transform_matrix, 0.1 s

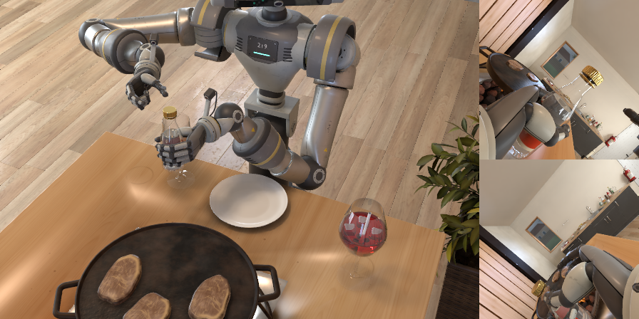R 514 -102 318, 47 88 0, 88 -47 0, 30, tips 12 10 104, 13 68 105, 5 36 62, -9 34 56, -18 33 50. L 565 -63 234, 57 -82 0, -82 -57 -4, 16, tips 12 -23 102, 18 -54 103, 4 -49 101, -10 -53 101, -22 -68 91. Camera 1442 545 1069, -69 -32 -64, -42 91 0
right matrix: -0.003 0.885 0.466 0.514 0.003 -0.466 0.885 -0.102 1.000 0.003 -0.001 0.318; gripper: 0.030; thumb: 0.012 0.010 0.104; index: 0.013 0.068 0.105; middle: 0.005 0.036 0.062; ring: -0.009 0.034 0.056; little: -0.018 0.033 0.050
left matrix: -0.033 -0.820 0.572 0.565 -0.017 -0.572 -0.820 -0.063 0.999 -0.037 0.005 0.234; gripper: 0.016; thumb: 0.012 -0.023 0.102; index: 0.018 -0.054 0.103; middle: 0.004 -0.049 0.101; ring: -0.010 -0.053 0.101; little: -0.022 -0.068 0.091

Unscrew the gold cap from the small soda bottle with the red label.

right matrix: -0.003 0.885 0.466 0.514 0.003 -0.466 0.885 -0.102 1.000 0.004 -0.001 0.318; ring: -0.009 0.033 0.055; little: -0.018 0.033 0.051
left matrix: -0.031 -0.820 0.572 0.565 -0.020 -0.571 -0.820 -0.062 0.999 -0.036 0.001 0.235; gripper: 0.001; thumb: 0.015 -0.052 0.092; index: 0.017 -0.037 0.098; middle: 0.004 -0.047 0.099; ring: -0.009 -0.045 0.098; little: -0.023 -0.064 0.092
